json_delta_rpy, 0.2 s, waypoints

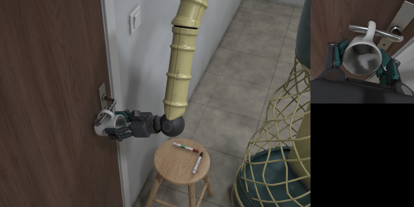R 921 -86 968, 71 -61 -35, -66 -76 0, 76. Camera 1135 839 1964, -27 -67 -69, -93 37 0

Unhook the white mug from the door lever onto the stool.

{"arm": {"position": {"x": 7.3, "y": 10.9, "z": 4.7}, "rotation": {"roll": -0.1, "pitch": -0.1, "yaw": 0.1}, "grip": 0.53}}
